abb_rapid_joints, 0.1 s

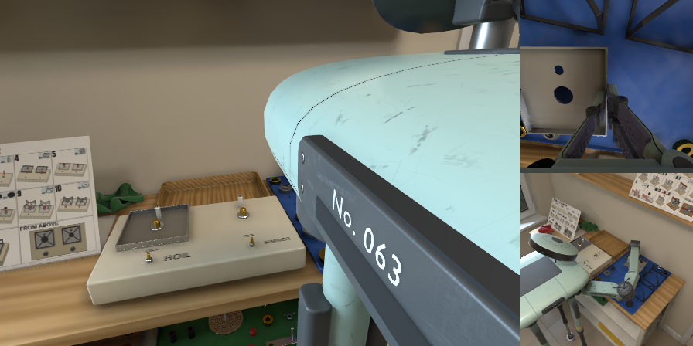R joints 70 107 -76 106 -70 98 116, 669 -111 66, 0 0 -100, -97 -24 0, 3. Torso joints 581. Base. Camera -74 233 443, 91 -13 -39, -15 -99 -4
MoveAbsJ [70.1,106.5,-76.3,106.3,-70.1,98.1,115.5], vmax, fine, tool0;
g_MoveTo 2.6;
Set_torso [581.3];
Set_base [0.0,0.0,0.0];

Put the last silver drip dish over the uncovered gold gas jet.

MoveAbsJ [70.2,107.2,-75.3,105.9,-69.3,98.6,115.4], vmax, fine, tool0;
g_MoveTo 0.0;
Set_base [-0.1,0.0,0.0];
